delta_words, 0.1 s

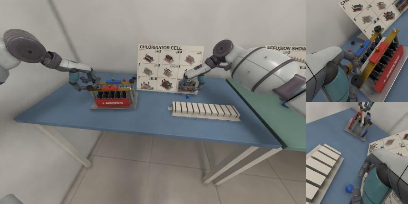R 227 358 530, 0 100 0, -99 0 17, 19, tips 25 31 133, 25 86 135, 9 54 93. L -339 300 462, 1 100 0, -45 0 -89, 6, tips 13 -39 134, 39 -75 135, 9 -56 87. Camera 414, 0 65 76, 100 0 0

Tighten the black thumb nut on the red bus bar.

R right 0t500500500i500500500m500500500 L left 1 down 1 close 2t497501500i503500499m500500500
